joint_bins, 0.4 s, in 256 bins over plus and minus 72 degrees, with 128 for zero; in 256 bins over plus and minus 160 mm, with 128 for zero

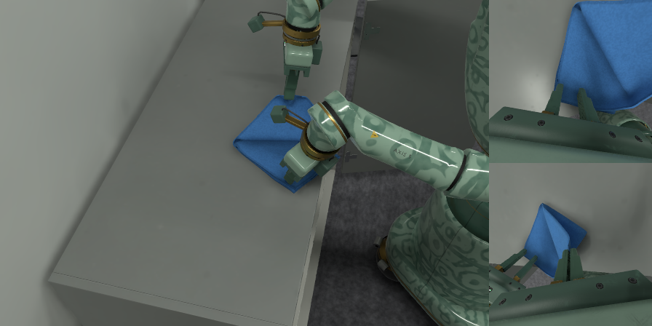R joints 75 58 -56 116 117 -122 126, 488 -285 947, 18 3 -98, -53 -84 -12, 2. L joints 73 -15 -54 55 81 -101 10, 557 -154 871, 8 -36 -93, -97 -24 1, 28. Torso joints 264. Camera 914 337 1613, -29 -58 -76, -86 50 -6

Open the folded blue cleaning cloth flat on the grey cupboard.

128 128 128 128 128 128 128 7 128 128 128 128 128 128 128 66 128
